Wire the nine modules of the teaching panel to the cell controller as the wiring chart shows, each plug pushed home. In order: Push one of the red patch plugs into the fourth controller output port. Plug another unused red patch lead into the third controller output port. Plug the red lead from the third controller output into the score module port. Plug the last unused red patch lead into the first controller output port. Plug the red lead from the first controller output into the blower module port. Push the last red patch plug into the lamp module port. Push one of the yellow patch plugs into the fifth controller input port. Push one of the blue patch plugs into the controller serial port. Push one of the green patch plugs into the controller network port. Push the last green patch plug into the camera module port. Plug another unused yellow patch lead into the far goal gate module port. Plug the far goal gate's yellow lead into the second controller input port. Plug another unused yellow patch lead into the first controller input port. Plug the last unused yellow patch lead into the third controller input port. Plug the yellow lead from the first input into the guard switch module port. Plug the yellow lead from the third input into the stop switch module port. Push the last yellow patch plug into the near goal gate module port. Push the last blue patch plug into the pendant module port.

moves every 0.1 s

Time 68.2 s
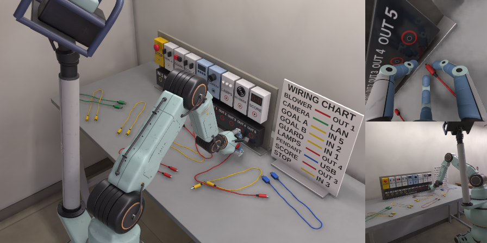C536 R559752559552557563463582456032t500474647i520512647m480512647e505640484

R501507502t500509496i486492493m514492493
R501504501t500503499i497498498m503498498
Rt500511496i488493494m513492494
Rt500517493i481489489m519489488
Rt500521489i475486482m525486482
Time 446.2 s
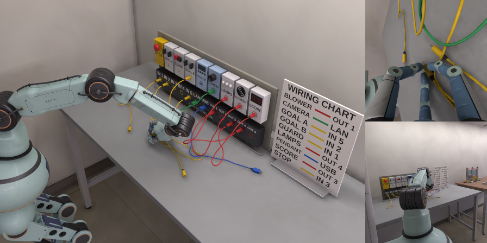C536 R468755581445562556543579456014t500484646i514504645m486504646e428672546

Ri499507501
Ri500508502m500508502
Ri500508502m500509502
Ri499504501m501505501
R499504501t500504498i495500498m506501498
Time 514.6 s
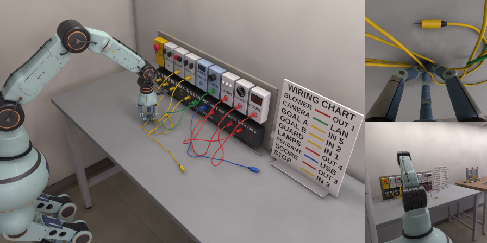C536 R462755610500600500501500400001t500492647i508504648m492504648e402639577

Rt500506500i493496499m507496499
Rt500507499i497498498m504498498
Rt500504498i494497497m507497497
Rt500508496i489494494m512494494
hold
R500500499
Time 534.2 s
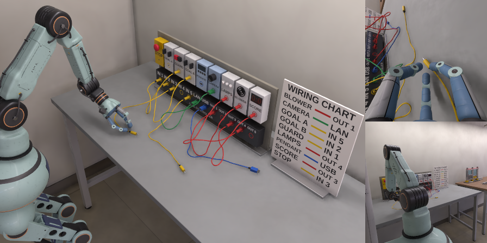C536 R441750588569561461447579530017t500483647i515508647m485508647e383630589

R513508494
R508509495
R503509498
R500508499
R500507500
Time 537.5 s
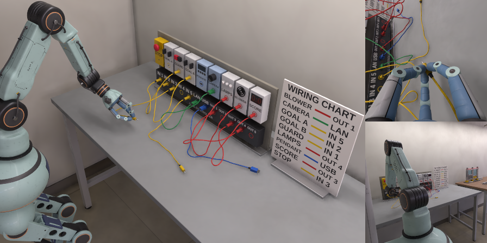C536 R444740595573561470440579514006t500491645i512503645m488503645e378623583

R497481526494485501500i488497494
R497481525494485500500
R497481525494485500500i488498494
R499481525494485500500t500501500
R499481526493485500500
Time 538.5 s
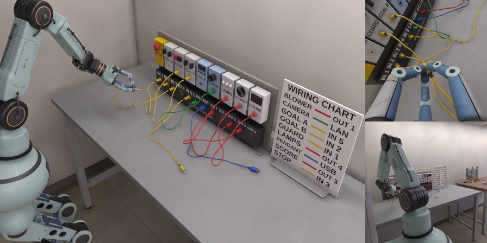C536 R444722627583556497448575460006t500491645i512503645m488503645e369618581

R503490533492486498500
R503489533491486497500
R504489533491487496500
R505489532491487496500
R506489532491487496500
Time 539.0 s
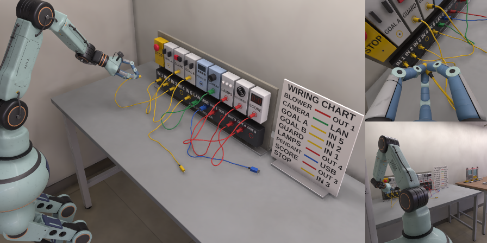C536 R446716645585552509465568436006t500491645i512503645m489503645e369620585

R510491532491488495500
R515494532490488494500
R520495533490489494500i487498494
R524495531491491494500
R524496527493494495500
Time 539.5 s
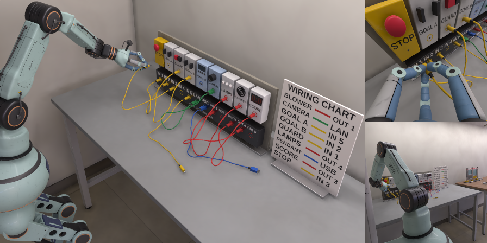C536 R456713663588545516486557419006t500491645i512503645m488503645e373626592

R520499521496496497500
R515500515
R510499509
R506499505
hold
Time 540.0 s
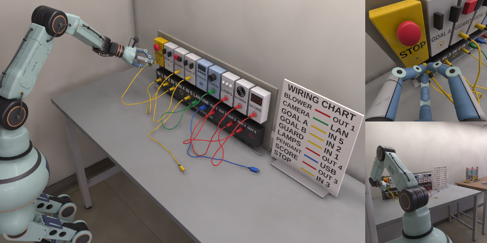C536 R463712669588544517489555417006t500491645i512503645m488503645e376632596

hold
hold
Ri487499494
Rm513498494
hold
hold
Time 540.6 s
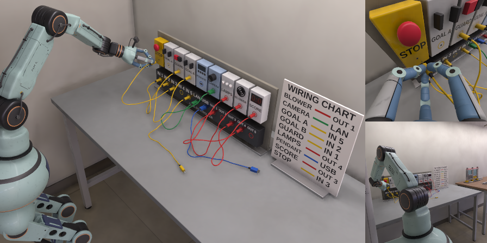C536 R462712669588544518489555418006t500491645i512503645m488503645e376632596

hold
R501499502500499499500
R502498505501497498500
R503498505501497498500
R503498505501498499500
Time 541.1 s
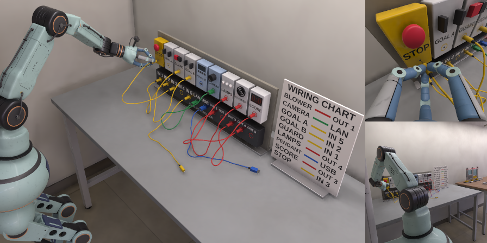C536 R463711671588542521493556418006t500491645i512503645m488503645e376632597

R501498503501498499500
hold
R500500500
hold
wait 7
R501501500
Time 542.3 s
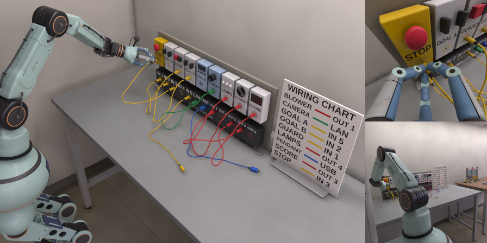C536 R464711672588541522494557418006t500491645i512503645m488503645e377632596

R502502500
R502503500
R501503500
R502502501
R503501503i487498493
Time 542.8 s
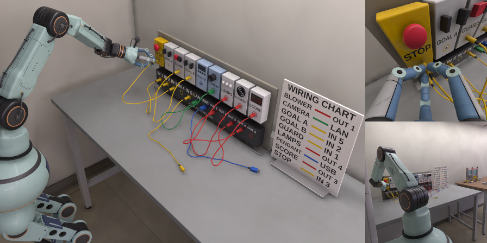C536 R465712672588541522494557418006t500491645i511503645m488503645e377633597

hold
hold
hold
Ri488497494
R502500501i486496493m514497492
R502500502i485495492m515496491
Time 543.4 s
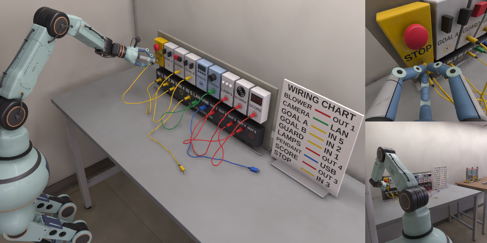C536 R465712672588541522494557418006t500492645i511504645m489504645e377633597

R503500502m515497492
R504500503i486496492
R504500503
R503500503i485496492
R503500503
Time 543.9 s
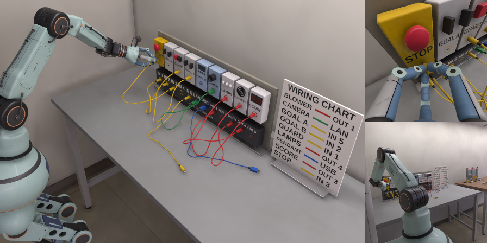C536 R465712673588541522494557418005t500492644i512503645m489504645e378634598

hold
hold
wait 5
R502500501
R501500500i489497495m511497495
Ri496499498m504499498
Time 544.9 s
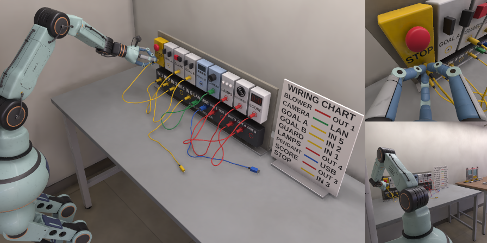C536 R466712673588541522494557418005t500492645i512503645m489504645e378634598

Rt500499500i501501500m499501500
Rt500497500i502501500m498502500
hold
Rm499501500
R500500499i500501500
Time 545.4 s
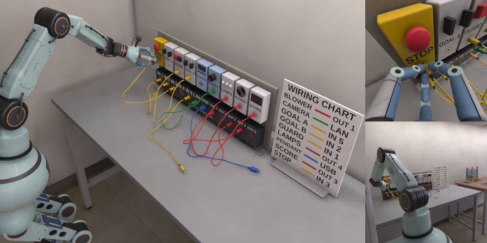C536 R466712673588541522494557418011t500489645i514504645m486505645e378634598

R499501497503497497500
R498502495505493494500t500492500i505504500m495504500
R498503494506491493500t500490501i507506501m494505501
R498503494506491493500i506506501m494505501
R498502495506491493500t500495501i503504501m497503501
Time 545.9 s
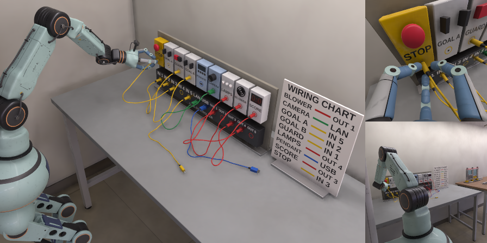C536 R465712671588530536510564423025t500480645i519509646m481509646e379632595

R498502495506491493500t500497501m499502501
R499503495506492494500i500501501
R498503495506492494500
R499502497504495496500
R499501500501498498500
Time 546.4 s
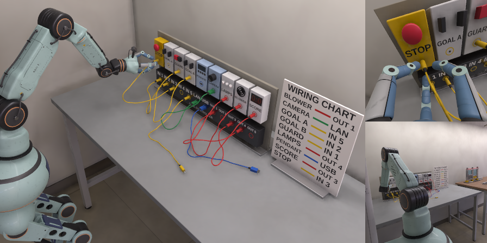C536 R464713669585516550527569433030t500477646i520512647m480511647e382633594

R500501500
hold
hold
hold
R499499501t500504500i495497500m504498500
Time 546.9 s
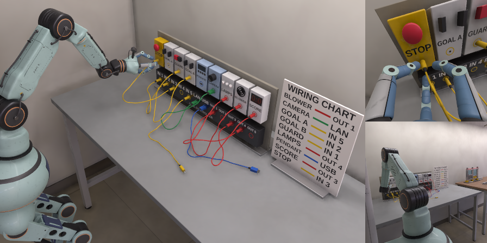C536 R464713669585516551527569433030t500477646i520512647m480511647e383634594

hold
Rt500504500i495497500m504498500
Rt500504501i495497500m504497500
Rt500504501i495497500m504497500
Rt500505500i495497500m504497500
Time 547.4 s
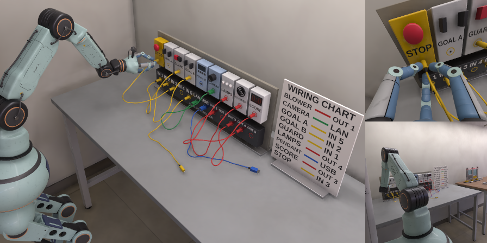C536 R464713669585516551527569433015t500484647i513507647m486508647e382634594

Rt500506500i495497500m505498500
Rt500506500i495497500m505498500
Rt500500499i495497500m505498500
R500500500t500499499i499499499m505497500
R502500501t500507497i492495496m506496497
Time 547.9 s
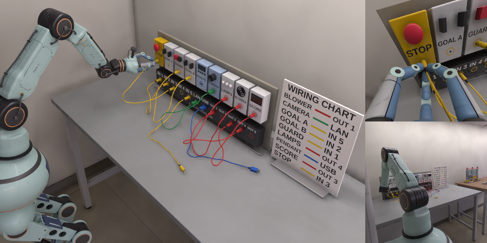C536 R464713669585516551527569433008t500486647i509505648m491505648e382633594

R504500503t500510496i491495494m507496495
R505500504t500510497i491495495
R507501506t500507497
R508501507i492493495m507495496
R509500508t500506497i492493495
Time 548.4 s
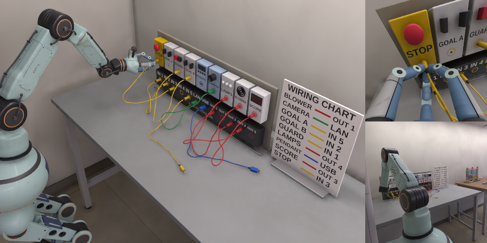C536 R464713670585516550527568432006t500490646i509507647m491507646e383634594

R510501508
R511501508
hold
hold
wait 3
R504501502
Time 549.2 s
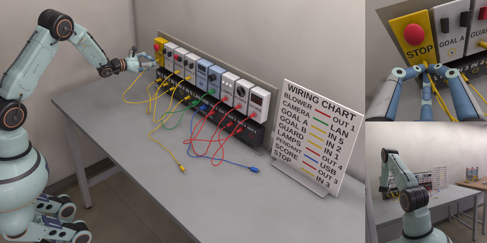C536 R464713670585516550527568432006t500490646i509507647m491507646e383634594

R499501498
R499501499
Rt500508497i492495496m507496496
hold
hold
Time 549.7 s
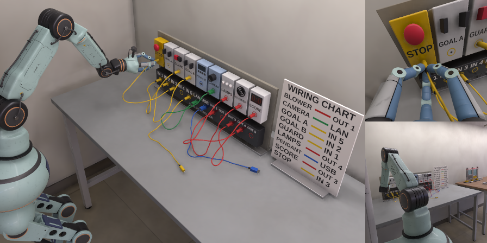C536 R464713670585516551528569433006t500489647i509506647m491506646e383634594

R504501502
R507500504t500509496i490493495m508495496
R508500505
R510501506t500508496i492493495m507495496
R511501508t500506497
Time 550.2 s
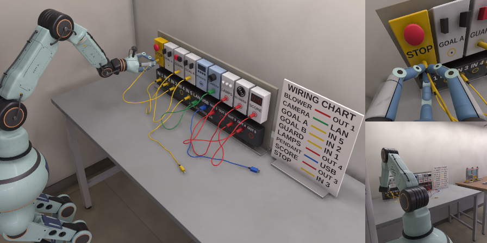C536 R464713670585516551527568432005t500490646i508507647m491507646e383634594

R512501508
R512501508i492493496
R510500507
R511501507
R511501507
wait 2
R505501502
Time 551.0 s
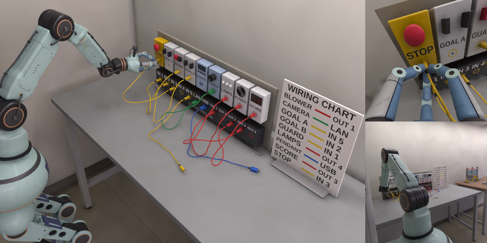C536 R465713671585516551527568432006t500490646i509507646m491507646e383635594

R500501498
R500501498
R500500499
Rt500509496i491494495m508496496
Rt500510495i490494494m509495495
Rt500511495i489493494m510495495
Rt500512494i488493493m511494494
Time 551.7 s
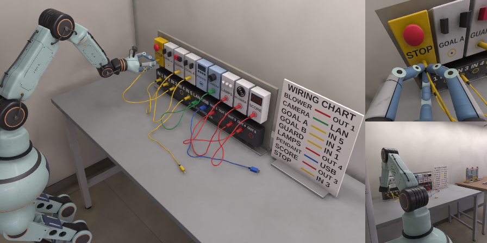C536 R465713670585516551528569433005t500488647i508506647m491505646e383634594

Rt500509496i491494495m509495495
Rt500503499i497498499m503498499
R501501500t500499500i501501500m499501500
Rt500497500i503502500m497502500
Rt500495499i505503499m495503499
Rt500488499i513507499m488507500
Rt500488499i511505500m491505500
Rt500493500i507503500
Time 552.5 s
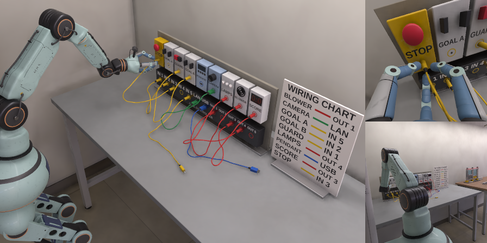C536 R465713670585516551527569433027t500477647i518511646m482511646e383634594

Rt500499500
Rt500502500
Rt500502500
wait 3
R496495497
R491489493
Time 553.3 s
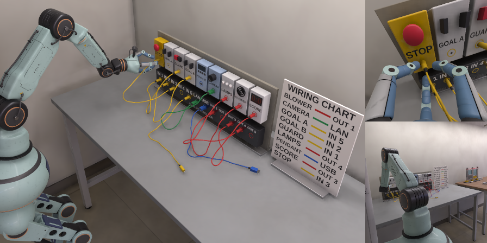C536 R464712670585516551527569433030t500477647i520512646m480512646e382633593

R486483487500500501500
R484479483501501501500
R485480476502504503500t500504498i495497498m505497498
R487483470503508506500t500502500i499499500m503499500
R490488465505511507500t500503499i497498499m503498499
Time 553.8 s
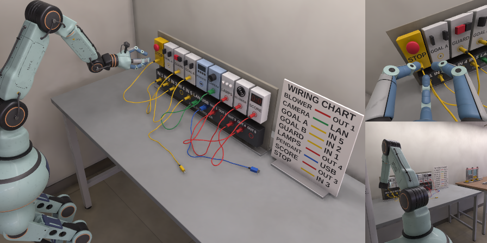C536 R457702658587519546520572433025t500479646i517510646m482510645e375622584

R494493465506513508500t500500501i500500501m500500501
R496496465507514508500t500502499i497498499m503498499
R497498466507514508500t500501501i500500501m500500501
R497498465506514508500t500502499i497498499m503499499
R498498465506514508500t500500501i500500501m500500501
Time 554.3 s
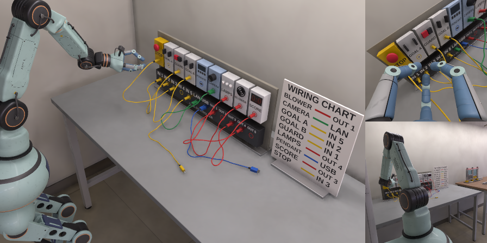C536 R454700639592527527494581441022t500481646i516509646m483510646e369615575

R501500464506515507500t500502499i497498499m503498499
R505505463504516506500t500498501i501501501m499501501
R508510461503516506500t500502499i496498498m503498498
R509513460503515505500t500499501i501501501m499501501
R510514460503515505500t500502499i497498499m503498499
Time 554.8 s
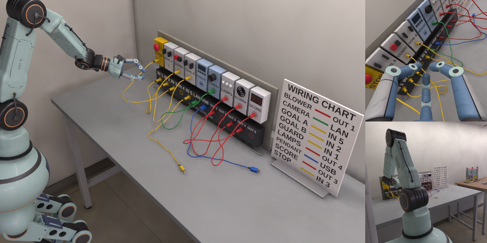C536 R457704617593536504470583454018t500482646i514508645m485509645e368612571

R511514461502515505500t500501501i501501501m499500501
R511513462502516505500t500502499i497498499m503498499
R510512463503516504500t500501501i501500501m500500501
R510512463503516503500t500502499i497498499m503498499
R510513462503517503500t500499501i501501501m499501501
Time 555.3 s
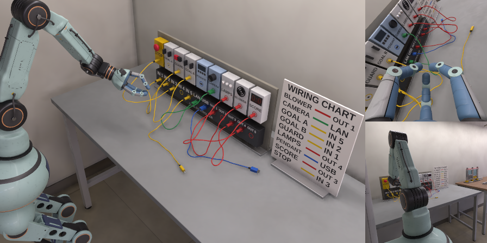C536 R462711595588544481452582470016t500483646i513508646m486508646e372614570

R510513462504517503500t500502499i496498499m503498499
R510512464504516503500t500500501i502501501m499501501
R512513465504517502500
R515514467504517501500
R519515470504516501500
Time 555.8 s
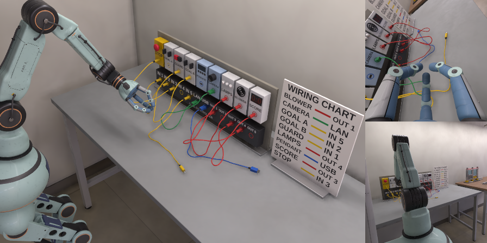C536 R468718575576550458443582493016t500484647i514508646m487508646e379617570

R520516471504516500500
R520516473504516499500
R521516473505516499500
R521515472505515499500
R521516471506515498500
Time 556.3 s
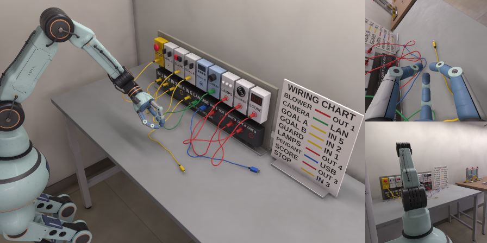C536 R479727559561554442445582518016t500484647i514508647m486508646e392626570

R521516472506516498500
R522516472506516497500
R521516471506515497500
R520516471506514496500
R521518471506514496500
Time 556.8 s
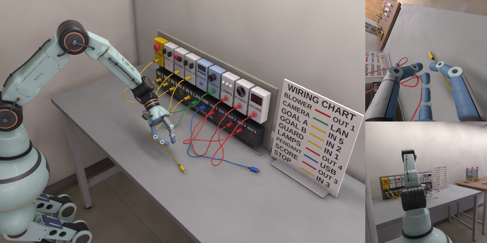C536 R491736543546559433458581542016t500484647i514508647m486508646e405636567

R521520472506514496500
R514522480504510496500
R507523488503505497500
R503520494502502499500
R500515497
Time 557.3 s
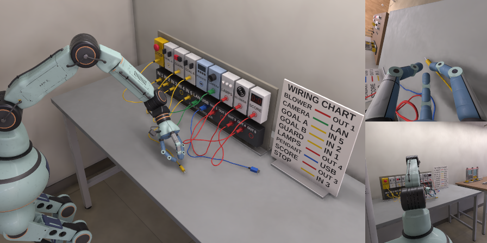C536 R497748533537562431470579554016t500484647i514508647m486508646e414647563

R500508500
hold
hold
hold
hold
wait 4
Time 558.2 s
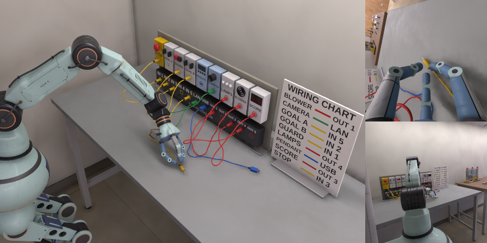C536 R497750533537562431470579554016t500484647i514508647m486508646e415648564

R504502494500501499500
R507505489
R507507490500501500500
R505508494
R502509497
